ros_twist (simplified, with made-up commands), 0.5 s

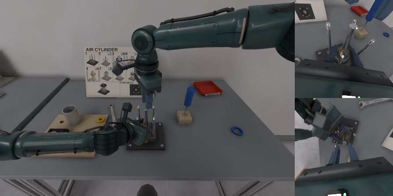R 466 2 202, 0 0 -100, 92 39 0, 26. L 467 6 87, 71 -50 -50, -58 -82 0, 40. Base. Head 0 38. Camera 115 0 495, 79 0 -62, 0 -100 0

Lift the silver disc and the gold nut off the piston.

right_twist: {linear: {x: -0.014, y: -0.119, z: 0.043}, angular: {x: 0.01, y: -0.01, z: 1.55}}
right_gripper: {position: 0.026}
left_twist: {linear: {x: 0.001, y: 0.000, z: -0.003}, angular: {x: 0.00, y: 0.00, z: -0.32}}
left_gripper: {position: 0.052}
cmd_vel: {linear: {x: 0.000, y: 0.000}, angular: {z: 0.000}}
head: {pan: 0.00, tilt: 0.00}
